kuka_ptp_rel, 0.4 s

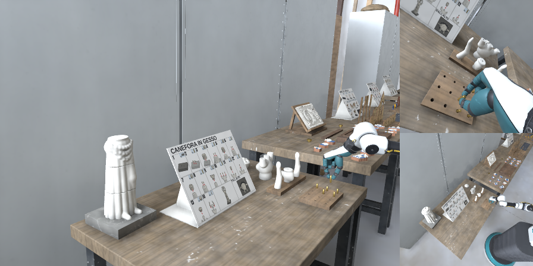R joints -6 40 111 16 -69 42, 423 -434 120, 0 0 -100, 90 -43 0, 0, tips 15 37 124, 16 55 125, 6 45 63, -10 43 56, -22 41 51. Torso joints 358. Base. Camera 523 937 585, 32 -92 -22, -94 -33 1

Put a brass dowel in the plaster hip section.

PTP_REL {A1 3.97, A2 6.23, A3 6.60, A4 3.25, A5 -11.88, A6 9.03}
GRIP(0.4)
